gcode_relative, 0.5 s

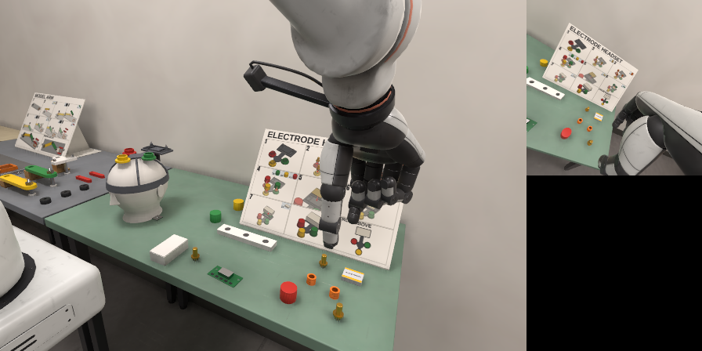R 390 -397 990, -1 1 -100, 98 -19 -1, 42, tips 22 21 177, 22 107 178, 9 62 105, -14 57 94, -30 55 85. Base. Camera -18 -454 1210, 84 41 -36, 45 -89 4

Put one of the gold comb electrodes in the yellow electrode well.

G91 G1 X34.2 Y-6.6 Z-113.4 A0.3 B0.2 C-6.6 S16.7
M100 (thumb) 0.0 16.0 0.1
M100 (index) 0.3 -11.8 0.2
